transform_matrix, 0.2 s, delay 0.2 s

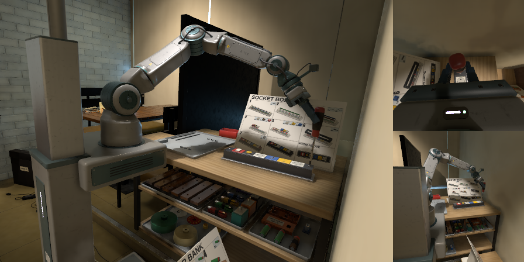R 468 -539 215, 10 -65 -76, -99 -15 0, 33. Base. Camera -367 -729 323, 74 64 -22, 66 -75 5
matrix: 0.115 -0.988 0.103 0.468 -0.748 -0.154 -0.646 -0.539 0.654 -0.003 -0.756 0.215; gripper: 0.033
base: 0.000 0.000 0.000

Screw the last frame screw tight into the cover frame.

matrix: 0.115 -0.988 0.103 0.470 -0.747 -0.154 -0.646 -0.538 0.654 -0.003 -0.756 0.214; gripper: 0.000
